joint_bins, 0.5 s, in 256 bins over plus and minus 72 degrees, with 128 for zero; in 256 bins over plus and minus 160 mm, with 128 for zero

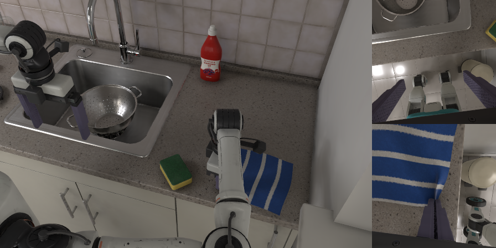R joints 70 73 -63 90 -96 98 -67, 448 -469 924, 1 0 -100, -99 12 -1, 2. L joints 122 2 -90 83 -58 95 -98, 368 -58 1116, 0 0 -100, 0 -100 0, 128. Torso joints 347. Camera -109 -549 1760, 65 21 -73, 30 -95 -1

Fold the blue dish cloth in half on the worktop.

144 114 132 108 123 146 121 0 128 128 128 128 128 128 128 255 128
